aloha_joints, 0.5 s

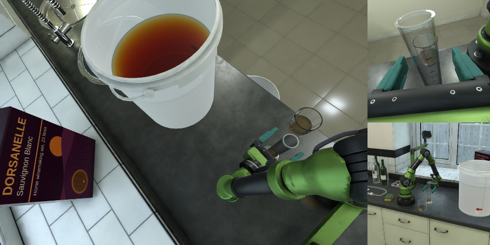R joints -45 34 7 122 -75 120 -51, 201 61 129, -8 -96 -26, -100 9 0, 83. Camera 243 295 702, 36 -10 -93, -65 -74 -17
[-0.784, 0.598, 0.120, 2.127, -1.315, 2.093, -0.894, 0.89]

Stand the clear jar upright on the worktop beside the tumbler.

[-0.795, 0.605, 0.119, 2.107, -1.319, 2.115, -0.910, 1.00]
